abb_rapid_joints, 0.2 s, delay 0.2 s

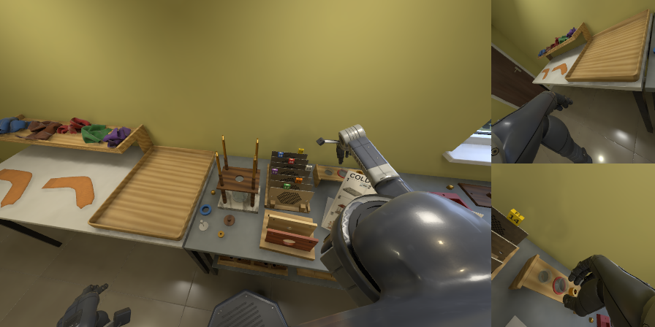R joints 85 65 -75 66 31 -64 23, 416 -696 232, -20 -21 -96, 71 -71 0, 26, tips 15 27 124, 21 68 125, 5 67 125, -13 68 121, -28 70 109. L joints 69 -40 -16 133 21 -62 -48, 297 295 176, 13 4 -99, -95 -28 -13, 96, tips 15 12 123, 21 -106 124, 4 -106 125, -13 -107 122, -28 -104 102. Torso joints 681. Base. Head -26 46. Camera 104 -38 784, 63 -30 -72, -44 -90 0
T_ROB_R: MoveAbsJ [85.0,65.0,-74.6,66.3,31.5,-64.3,22.6], vmax, fine, tool0;
T_ROB_R: g_MoveTo 26.0;
T_ROB_R: Set_thumb [15.3,26.5,124.4];
T_ROB_R: Set_index [21.2,67.5,124.9];
T_ROB_R: Set_middle [4.5,67.5,124.9];
T_ROB_R: Set_ring [-13.0,67.6,121.0];
T_ROB_R: Set_little [-27.6,69.9,109.0];
T_ROB_L: MoveAbsJ [69.4,-39.8,-16.1,133.1,21.4,-61.9,-48.0], vmax, fine, tool0;
T_ROB_L: g_MoveTo 96.0;
T_ROB_L: Set_thumb [15.0,12.0,123.1];
T_ROB_L: Set_index [21.1,-105.7,124.2];
T_ROB_L: Set_middle [4.0,-106.2,125.3];
T_ROB_L: Set_ring [-12.5,-106.9,121.6];
T_ROB_L: Set_little [-28.2,-104.4,102.2];
Set_torso [681.3];
Set_base [0.0,0.0,0.0];
Set_head [-25.8,45.7];

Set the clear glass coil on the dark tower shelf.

T_ROB_R: MoveAbsJ [71.2,62.5,-67.0,39.8,29.6,-53.1,36.0], vmax, fine, tool0;
T_ROB_R: g_MoveTo 26.5;
T_ROB_R: Set_thumb [15.3,26.6,124.4];
T_ROB_R: Set_little [-28.0,69.4,109.0];
T_ROB_L: MoveAbsJ [69.4,-39.8,-15.9,133.1,21.6,-62.0,-48.2], vmax, fine, tool0;
Set_head [-25.7,45.7];
